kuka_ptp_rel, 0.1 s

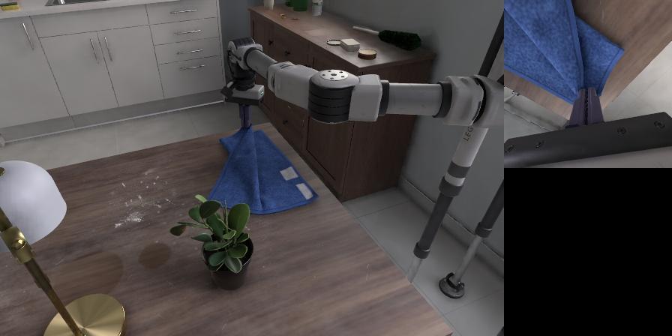R joints 23 89 89 62 91 90 46, 624 -527 810, 0 0 -100, 76 -65 0, 3. Torso joints 558. Camera 914 356 1321, -26 -76 -60, -94 35 -3

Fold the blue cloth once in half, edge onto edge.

PTP_REL {A1 0.06, A2 -0.19, A3 0.13, A4 0.57, A5 0.10, A6 -0.19, A7 -0.63}
GRIP(1.6)
